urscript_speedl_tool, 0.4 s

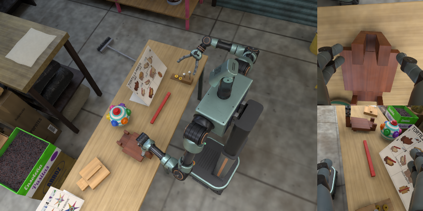R 44 1495 1083, -67 47 -58, -73 -27 62, 126, tips 0 -75 146, 12 74 147, -12 74 147. L -265 1716 526, 1 100 1, -51 1 -86, 90, tips 0 54 146, 12 -53 147, -12 -53 147. Base. Camera 1845, -10 88 46, 99 11 0

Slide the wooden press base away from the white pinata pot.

speedl(in_tool([0.000, 0.000, 0.000, 0.00, 0.00, 0.00]), a=5) # right
rq_move(0) # right
set_thumb([0.000, 0.000, 0.000]) # right
set_index([0.000, 0.000, 0.000]) # right
set_middle([0.000, 0.000, 0.000]) # right
speedl(in_tool([0.001, -0.001, 0.030, 0.00, 0.00, 0.00]), a=5) # left
rq_move(75) # left
set_thumb([0.000, -0.004, 0.000]) # left
set_index([0.000, 0.005, 0.000]) # left
set_middle([0.000, 0.005, 0.000]) # left
set_base([0.000, 0.000, 0.000])
